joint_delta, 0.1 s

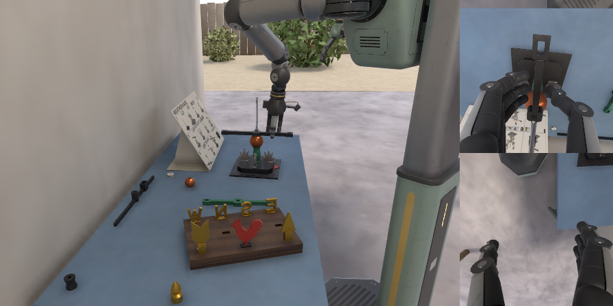R joints 134 61 -130 115 -82 17 97, 460 -372 433, 0 0 -100, 76 65 0, 126, tips 0 -75 145, 23 74 147, 0 74 147, -23 74 147. L joints 87 10 -121 95 -59 -12 123, 481 33 167, 12 1 -99, -62 78 -6, 27, tips 0 24 145, 23 -20 147, 0 -20 147, -23 -20 146. Torso joints 882. Base. Camera -440 1050 609, 71 -60 -36, -65 -76 -2

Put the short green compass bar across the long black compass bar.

L500500500500500500500506t500502500i500497500m500497500r500497500 B500500500
